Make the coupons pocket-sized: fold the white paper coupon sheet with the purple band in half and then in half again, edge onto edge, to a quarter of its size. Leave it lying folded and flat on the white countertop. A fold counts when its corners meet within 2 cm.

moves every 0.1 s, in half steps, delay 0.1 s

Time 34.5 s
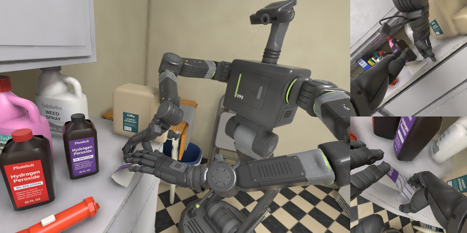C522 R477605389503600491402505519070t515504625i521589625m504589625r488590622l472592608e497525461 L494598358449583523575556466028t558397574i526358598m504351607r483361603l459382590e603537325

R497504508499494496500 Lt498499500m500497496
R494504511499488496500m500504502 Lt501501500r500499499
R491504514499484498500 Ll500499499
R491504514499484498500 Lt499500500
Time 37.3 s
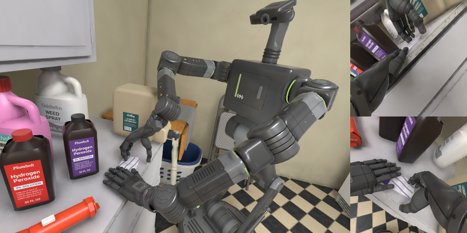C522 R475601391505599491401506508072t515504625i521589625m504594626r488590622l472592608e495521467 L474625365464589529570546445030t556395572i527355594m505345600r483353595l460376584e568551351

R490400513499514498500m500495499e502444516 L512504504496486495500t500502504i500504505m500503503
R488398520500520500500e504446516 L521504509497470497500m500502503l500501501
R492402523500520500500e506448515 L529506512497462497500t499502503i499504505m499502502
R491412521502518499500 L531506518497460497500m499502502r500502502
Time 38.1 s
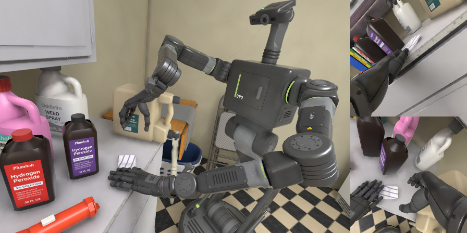C522 R472573396504599490403507524070t515504625i521589625m504590625r488590622l472592608e496507472 L480624369457589514585545474030t554396576i526357597m504347603r482356598l460377585e590561337

L522510513497464497500t502501500
L519506514497466497500i501503504m500501500r500501500e547606553
L515504511499470496500m499501499r500503502e539604571
L514488503499480496500t501500500m499501499r500501500e527570552
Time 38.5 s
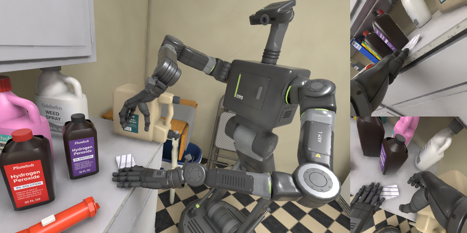C522 R472573396504599490403507524070t515504625i521589625m504590625r488590622l472592608e496507472 L483624372455589504589545494030t556397575i527357597m505347603r483356598l460377585e601583347

L510468498499492496500m499500498r500501501
L504446494497510497500t499499499m499499497r500499500
L502436493499524498500i500499499m500496494r500499499
L502452495499520498500i500498497m500496495r500499499
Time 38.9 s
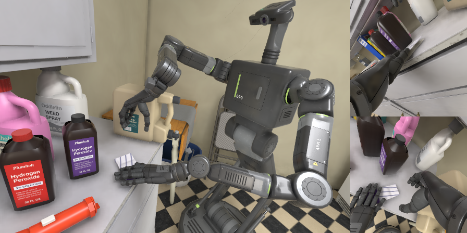C522 R472573395504599490403507524070t515504625i521589625m504590625r488590622l472592608e496507472 L484618372456590502590544495027t556396575i527359600m504349605r483356598l460377585e601581344

L504478499500510500500i500497497
hold
hold
Li500499499m501498498
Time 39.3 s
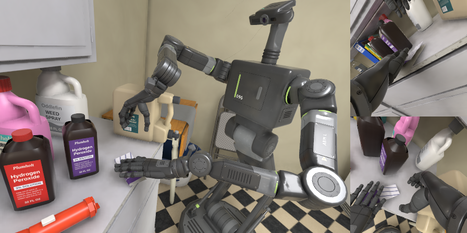C522 R472573395504599490403507524070t515504625i521589625m504590625r488590622l472592608e496507472 L484614371457590505589544488029t555396574i527356597m504348604r483355597l460377585e601577341

Li500499498m501497496
Lm500498497
R501498502 L504498499m500499498
Li500499498m500501501
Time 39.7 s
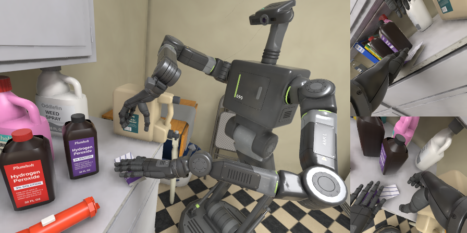C522 R472573395504599490403507524070t515504625i521589625m504590625r488590622l472592608e496507472 L484614371457590505589544488030t555396574i527357598m504346601r483355597l460377585e601577341

Li500499498m500501501
Li500498497
L501498502i500498497
hold
L498496505500504500500
L492494512500514500500e478460483
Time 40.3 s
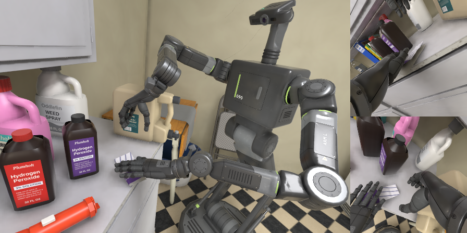C522 R472573396504599490403507524070t515504625i521589625m504590625r488590622l472592608e496507472 L484614371457590505589544488028t555396574i527359600m504347602r483355597l460377585e601577341

L485494517500522500500e463432472
L482492520500526500500e451412470
L485496521500524500500e446408478
L486496519500522500500
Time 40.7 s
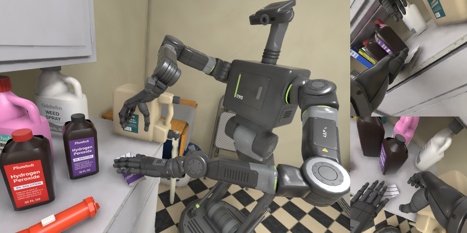C522 R472573395504599490403507524070t515504625i521589625m504590625r488590622l472592608e496507472 L481613374458590512587544475028t555396574i527359600m504347602r483355597l460377585e593562336

R501498504 L486502519502520499500
L484504515502518499500
L485502510500516500500e414382534
L485504506497518499500e427416544
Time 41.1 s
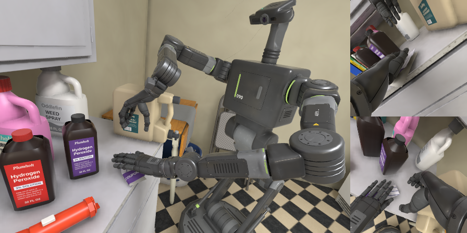C522 R472573396504599490403507524070t515504625i521589625m504590625r488590622l472592608e496507472 L478614378460590518582544464028t555396574i527359600m504347602r483355597l460377585e578539338

L487516510499524498500e431454555
L485524512499530498500e434480562
L489528511499522498500e456512545
L495528509499508498500
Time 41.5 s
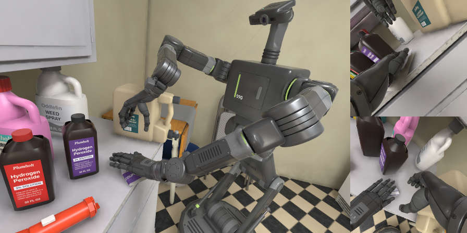C522 R471573396504599490403507524070t515504625i521589625m504590625r488590622l472592608e496507472 L475617379463590524575544451028t555396574i527359600m504347602r483355597l460377585e567534348

L497524503500494500500
L494516502501486502500
L494516500500484500500e515538490
L494516500500484500500
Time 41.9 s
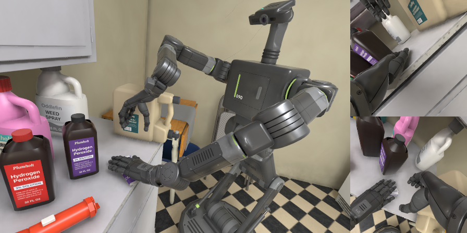C522 R471573396504599490403507524070t515504625i521589625m504590625r488590622l472592608e496507472 L473621380462590522577544454028t555396574i527359600m504347602r483355597l460377585e568540348

L494516500498486501500
L496520501498490501500
L500524500i500498497
L501526497499496498500i499498497
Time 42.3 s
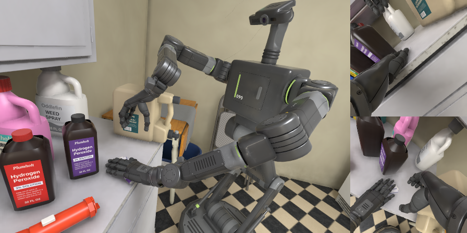C522 R472573396504599490403507524070t515504625i521589625m504590625r488590622l472592608e496507472 L472624380460589520580545460031t555396574i528356596m504345600r483355597l460377585e570547347

L502524499i499498496m500502503
Lm500503504
L504518499496496495500
L504512500496494495500i499499496m499504505r499501501l500502502
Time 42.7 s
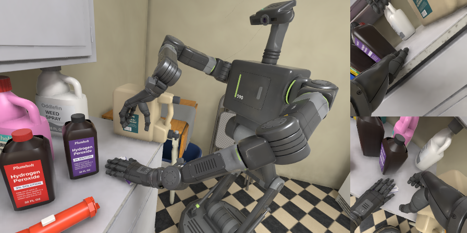C522 R472573396504599490403507524070t515504625i521589625m504590625r488590622l472592608e496507472 L471624380459589520580546462031t556396574i527355595m505344599r483355597l460377585e571548347

L506512504496488495500i499498495m499505506l500501500
L508510514499484496500t499500502i500500498l500501501
L512510515499480496500i500502503m499505505r499501502l500500499
L513508512499478496500i500503505m500505506
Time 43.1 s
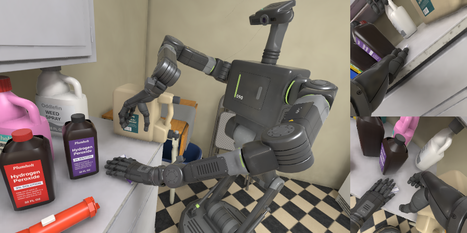C522 R471573396504599490403507524070t515504625i521589625m504590625r488590622l472592608e496507472 L472624381458589517583545468031t556396574i526354592m504345600r482354596l460377585e578558344

L514508507497476497500t500501501m501506506r500502502
L513508506497474497500t501501501r500501502l500499500
L512508504497472497500i500501502l500500501
L512500502499474496500m500506506r501501501l500500501
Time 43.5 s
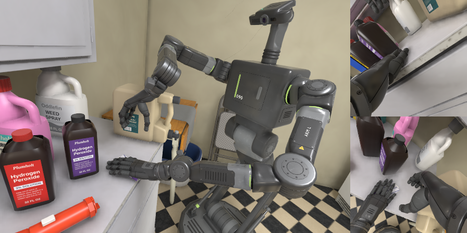C522 R472573396504599490403507524070t515504625i521589625m504590625r488590622l472592608e496507472 L473624383456590510588545481030t556396575i527356595m504346601r482355597l460376584e589579350

L507480502
L509456494499496498500m500505506
L518434486498510501500t500499499
L540426476498520501500m500497498r500499499
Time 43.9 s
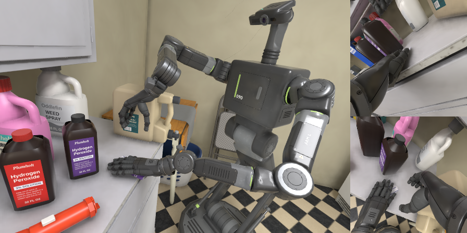C522 R471573396505599490403507524070t515504625i521589625m504590625r488590622l472592608e496507472 L475619382457590506589544488028t556397575i527357597m504351606r483356598l460377585e592580349

L561428463500530500500m500496496e531380399
L566442459501530497500t499500500m500497496e532366406
L549462466501522497500t501500500e520390436
L530482484502516499500t500500501e508426467
